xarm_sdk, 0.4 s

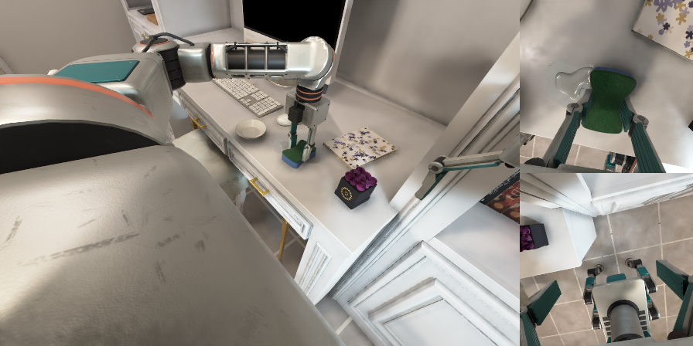R 495 3 206, 0 0 -100, 0 -100 0, 144. L 566 403 30, 0 0 -100, 7 -100 0, 44. Camera 165 63 489, 40 54 -74, 80 -59 0
right.set_servo_cartesian([495.0, 2.6, 205.9, -179.9, 0.0, -0.2])
right.set_gripper_position(849)
left.set_servo_cartesian([566.2, 402.9, 29.7, 179.7, 0.1, 3.9])
left.set_gripper_position(260)

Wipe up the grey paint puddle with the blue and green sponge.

right.set_servo_cartesian([495.1, 2.9, 205.8, -179.9, 0.0, -0.2])
right.set_gripper_position(850)
left.set_servo_cartesian([565.7, 423.5, 27.6, 180.0, 0.1, 4.0])
left.set_gripper_position(250)
